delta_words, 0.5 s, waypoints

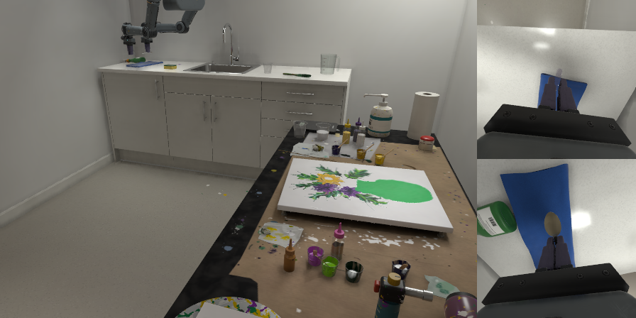R -824 323 3293, 0 100 0, 89 0 -46, 7. L -925 322 3102, 0 100 0, -88 0 47, 10. Base. Camera 617, 0 39 92, 100 0 0

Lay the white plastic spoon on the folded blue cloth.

R left 1 near 1 close 1 L left 1 near 1 close 2 B534448486
